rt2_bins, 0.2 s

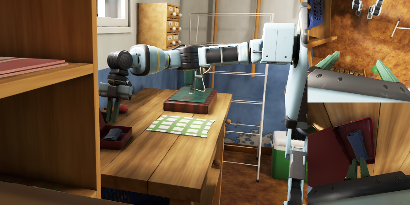R 402 -789 86, 28 -5 -96, -10 99 -8, 10. L 432 -14 260, 0 0 -100, 0 100 0, 110. Camera 1416 -332 405, -93 -28 -23, -29 96 1

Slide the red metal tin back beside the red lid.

0 123 122 146 120 128 130 232 128 128 128 128 128 128 0
